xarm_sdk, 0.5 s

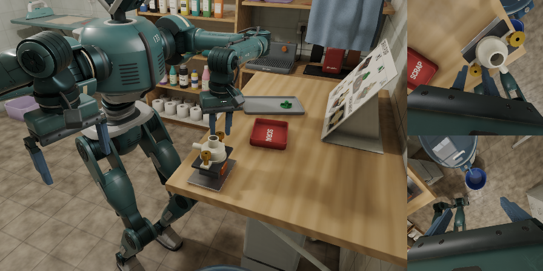R 381 -381 214, 0 0 -100, 0 -100 0, 110. L 426 12 115, 0 0 -100, -60 -80 0, 33. Base. Camera 857 -560 560, -55 64 -54, 76 65 0
right.set_servo_cartesian([381.3, -381.2, 214.1, -180.0, 0.0, 0.0])
right.set_gripper_position(850)
left.set_servo_cartesian([426.0, 11.5, 115.0, 179.8, -0.2, -37.1])
left.set_gripper_position(257)
base.move(0.0, 0.0, 0.0)

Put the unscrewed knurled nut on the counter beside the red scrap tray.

right.set_servo_cartesian([381.4, -381.2, 214.0, -180.0, 0.0, 0.0])
left.set_servo_cartesian([426.2, 11.6, 114.9, 180.3, -0.6, -106.2])
base.move(-0.1, 0.0, 0.0)
